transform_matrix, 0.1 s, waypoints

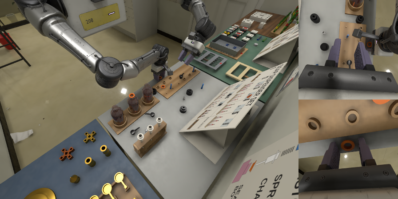R 337 161 16, 0 0 -100, 1 -100 0, 42. L 470 201 182, -5 -70 -71, -100 7 0, 32. Base. Camera 789 -329 608, -47 41 -78, 69 73 -3
right matrix: 1.000 0.005 0.001 0.337 0.005 -1.000 0.001 0.161 0.001 -0.001 -1.000 0.016; gripper: 0.042
left matrix: -0.047 -0.998 -0.046 0.470 -0.707 0.066 -0.704 0.201 0.706 0.000 -0.708 0.182; gripper: 0.032
base: 0.000 0.000 0.000

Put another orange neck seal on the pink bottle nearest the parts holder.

right matrix: 1.000 -0.004 0.001 0.337 -0.004 -1.000 0.001 0.161 0.001 -0.001 -1.000 0.016; gripper: 0.002
left matrix: -0.044 -0.998 -0.042 0.470 -0.709 0.061 -0.703 0.200 0.704 -0.001 -0.710 0.182
